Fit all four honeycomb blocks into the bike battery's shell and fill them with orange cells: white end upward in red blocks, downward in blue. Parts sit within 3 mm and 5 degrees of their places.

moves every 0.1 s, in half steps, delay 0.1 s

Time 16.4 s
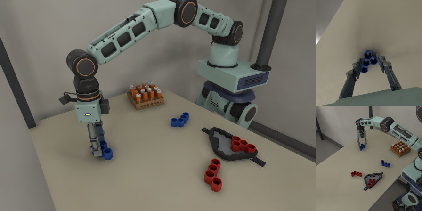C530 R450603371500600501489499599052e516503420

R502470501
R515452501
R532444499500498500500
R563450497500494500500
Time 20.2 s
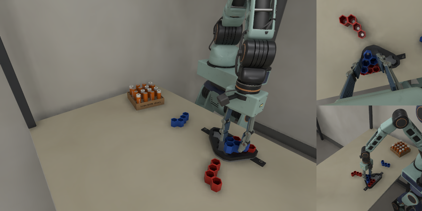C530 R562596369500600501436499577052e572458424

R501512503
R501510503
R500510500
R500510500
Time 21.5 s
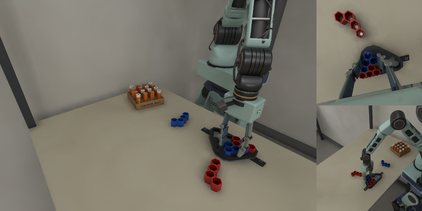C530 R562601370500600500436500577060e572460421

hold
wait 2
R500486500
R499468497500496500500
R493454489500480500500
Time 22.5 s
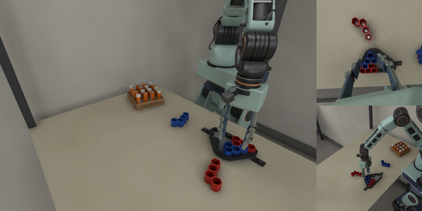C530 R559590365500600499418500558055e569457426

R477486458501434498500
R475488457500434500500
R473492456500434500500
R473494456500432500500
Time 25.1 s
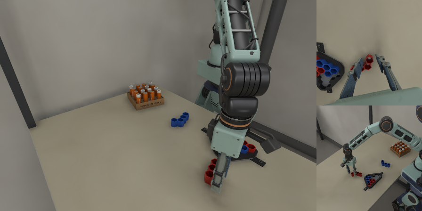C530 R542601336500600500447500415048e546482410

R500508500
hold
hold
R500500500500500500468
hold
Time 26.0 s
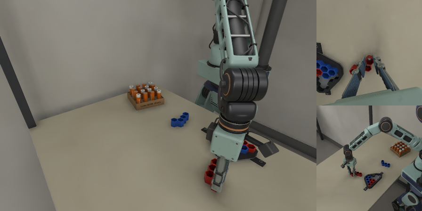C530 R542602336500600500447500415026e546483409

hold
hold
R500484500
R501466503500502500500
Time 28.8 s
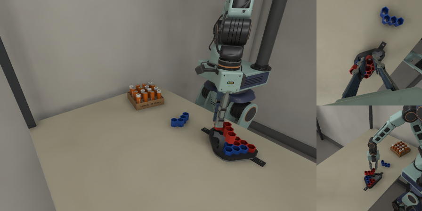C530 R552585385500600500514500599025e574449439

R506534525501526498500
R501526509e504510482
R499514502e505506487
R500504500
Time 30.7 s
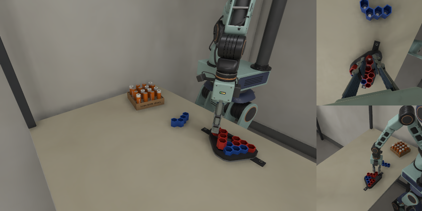C530 R553596390500600500535500594025e575452432

R500510500
R498510499
R498510499
R500510500
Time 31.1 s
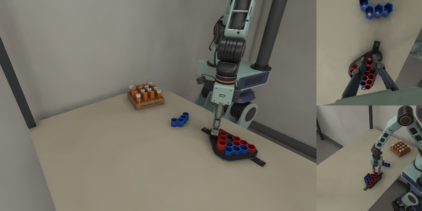C530 R554599390500600500535500594025e574453431

R500510500
R500510500
R500508500
hold
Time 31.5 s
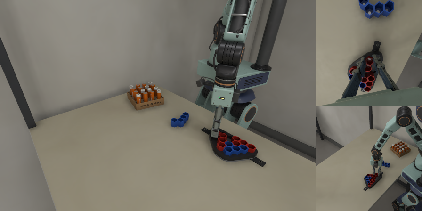C530 R554601390500600500535500594025e573454429

hold
R500500500
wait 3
R500502500500500500510
hold
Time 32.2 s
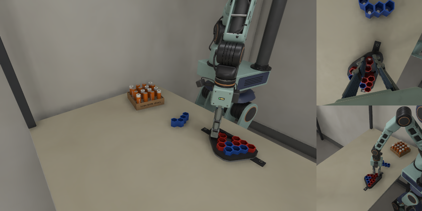C530 R554601390500600500535500594025e573454429

hold
hold
hold
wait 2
R500486500
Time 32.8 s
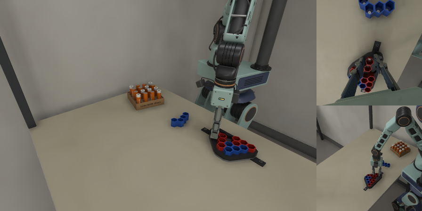C530 R554601390500600500535500594035e573454429

R500470500
R500444500
R500424500
R500422500
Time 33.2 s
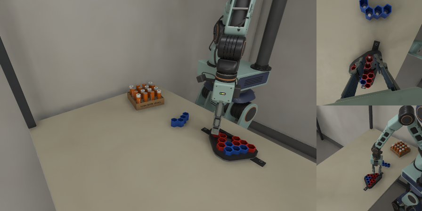C530 R553594390500600500535500594035e575451434

R500436500
R500454500
R500472500
R500488500
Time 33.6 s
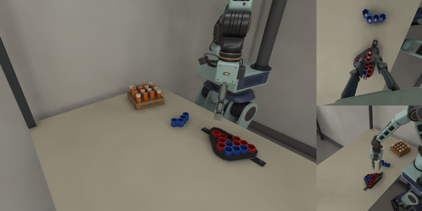C530 R554580390500600499535501594035e577445446

hold
hold
B499500501
B491501508
B477502520
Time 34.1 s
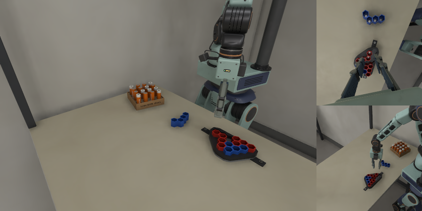C530 R554578390500600500535500594035e577445447

R504498501500500500500 B462503533
B451503542
B447503545
B450503543
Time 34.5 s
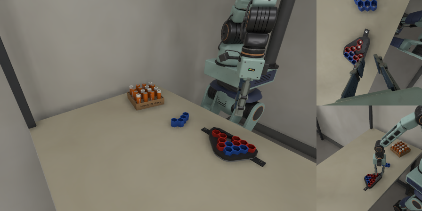C530 R576578394500600500526500597035e594445452

B457503538
B471502526
B487501512
hold
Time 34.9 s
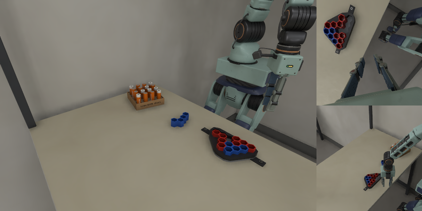C530 R604578401499600500515500599035e615445461

hold
hold
hold
hold
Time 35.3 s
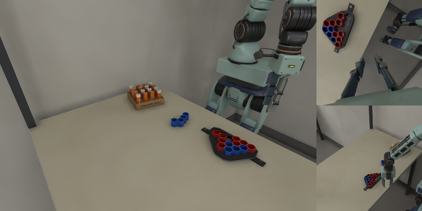C530 R604578401500600500515500599035e615445461

R486500503
R470502510500498500513
R443504519500490500500
R420504526500484500500
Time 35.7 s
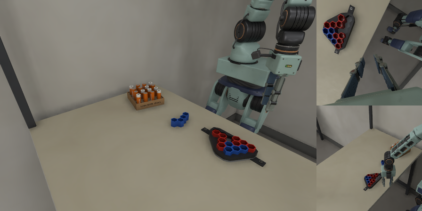C530 R601578402500600500514500599035e614445461

R407506529500478500500
R403506531502472501500
R401506530502470501500
R399506529499470502500
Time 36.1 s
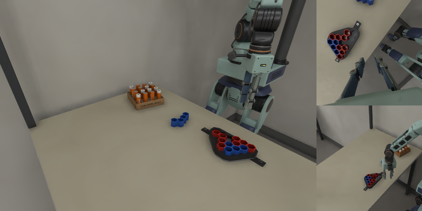C530 R581580408500600500497500600039e607445461

R398506531499470502500
R403506531502470501500
R403508531502470501500
R401512530501470503500
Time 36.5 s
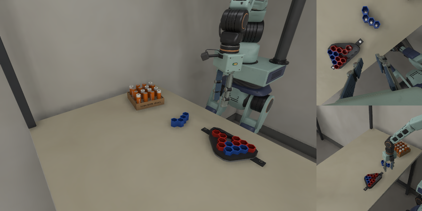C530 R559581415501600500475500597048e597446460

R404518530501472503500
R412526528501474503500
R430536522499482502500
R453544515499490502500
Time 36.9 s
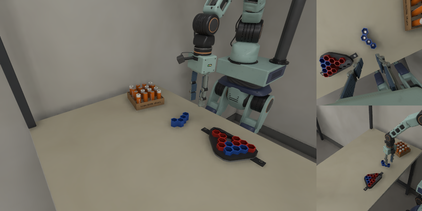C530 R538585421500600500454500589048e585450457

R477536507
R496524500
R500512500
hold
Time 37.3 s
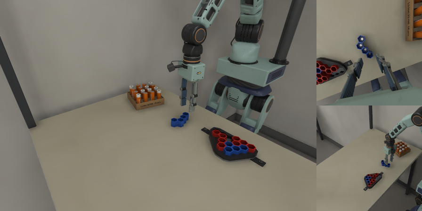C530 R531593423500600500451500587048e578455453

hold
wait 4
R498500499
hold
hold
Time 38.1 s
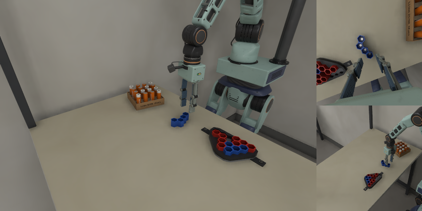C530 R531593423500600500451500587048e578455453

hold
R501510503500498500500
R500524504
R500536504
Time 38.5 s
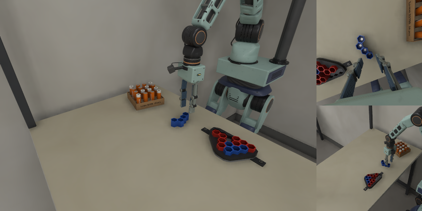C530 R531595423500600500450500587048e578455453

R501538503500498500500
R501528503
R499516502
R500508500
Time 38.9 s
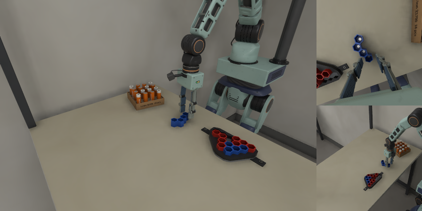C530 R531602424500600500449500586048e574459450

R501504498
hold
R500500500500500500468
hold
hold
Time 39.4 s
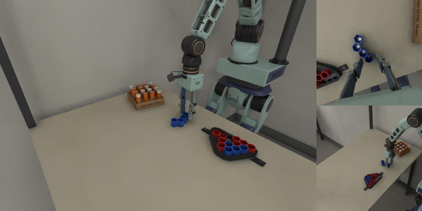C530 R531603424500600500449500586048e573459450

hold
hold
hold
hold
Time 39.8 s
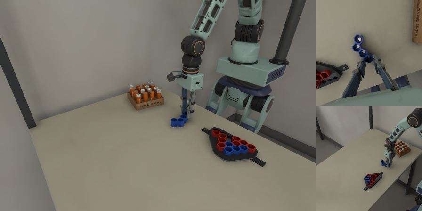C530 R531603424500600500449500586026e573459450

hold
R500486500
R501470498500498500500
R510452492500488500500
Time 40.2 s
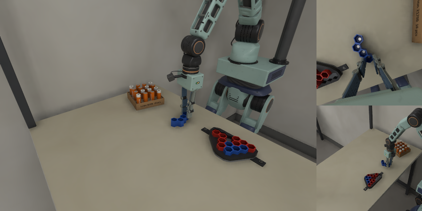C530 R531602424500600500449500586025e574459450

R517440484500474500500
R527446472503456499500
R537458459503442499500
R543470454500438500500
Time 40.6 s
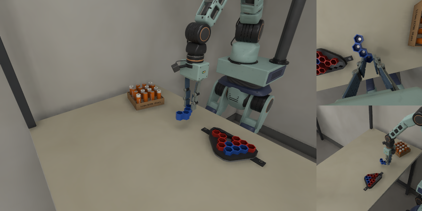C530 R535590420500600500433500574025e580453455

R547476451500436500500
R547482451500436500500
R547486447500436500500
R549494448501436498500e511502486
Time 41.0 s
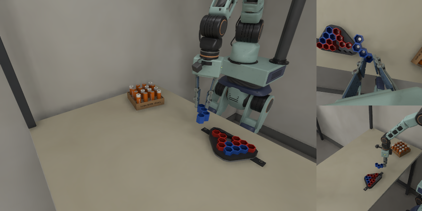C530 R545584410499600500406499534025e584451456

R547504451501440498500e507508481
R537522459498452499500e498512477
R527534472498468499500e491516476
R514534485498484499500
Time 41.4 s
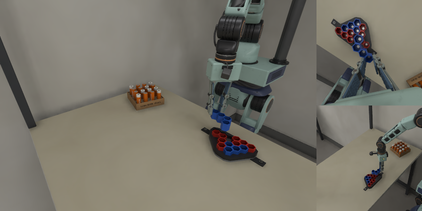C530 R555585399500600501400500491025e586452452

R503524495
R500512500
R499504502
hold
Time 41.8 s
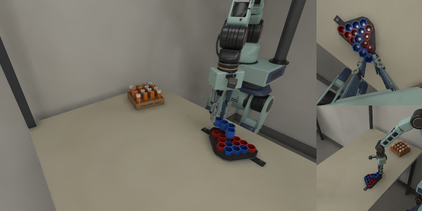C530 R557591397500600500401500483025e584455449

hold
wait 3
R501502498
R501506498
R501508498
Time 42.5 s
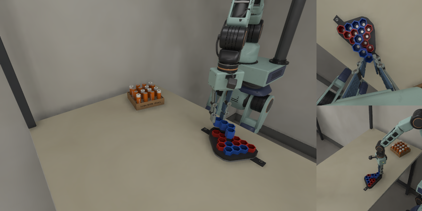C530 R557591397500600500401500484025e584455449

R502510497
R502510497
R501510498
R500508500
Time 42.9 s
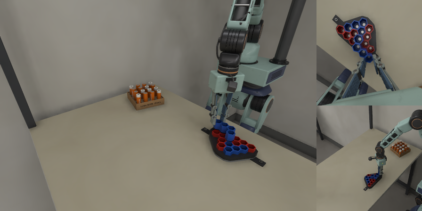C530 R557594397500600500401500484025e583456447

R500510500
R500510500
R500510500
R500510500
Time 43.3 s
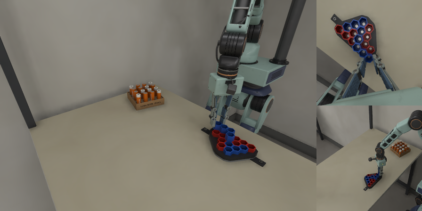C530 R557596397500600500401500484025e583457446

R500510500
R500510500
R500510500
R500510500
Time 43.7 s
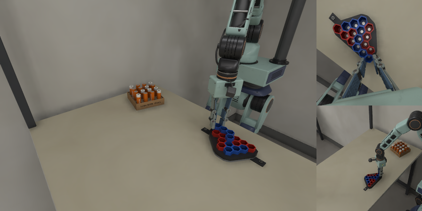C530 R557598397500600500401500484025e582458445

R500510500
R500510500
R500510500
R500508500
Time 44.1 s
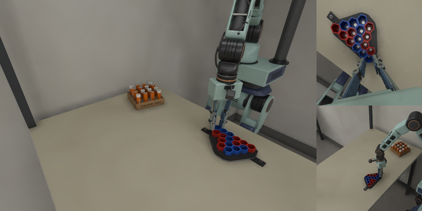C530 R557600397500600500401500484025e581460444

hold
hold
R499500502502500501510
hold
